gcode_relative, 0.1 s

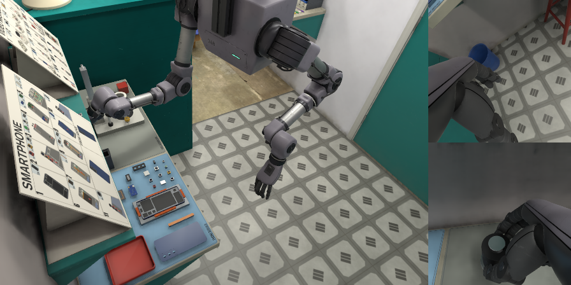R 583 -274 935, 36 35 -87, 71 -71 0, 42, tips 15 16 125, 23 73 125, 5 73 126, -11 40 66, -27 38 59. L 82 305 826, -33 10 -94, -94 8 34, 96, tips 15 12 123, 26 -105 124, 5 -106 125, -16 -106 122, -40 -102 103. Base. Camera 794 648 1857, -50 -46 -73, -72 69 5

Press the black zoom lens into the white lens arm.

T1 G91 G1 X0.0 Y0.0 Z0.0 A0.0 B0.0 C0.0 S25.2
T1 M100 (thumb) 0.0 -2.5 0.0
T1 M100 (index) 0.3 2.0 0.0
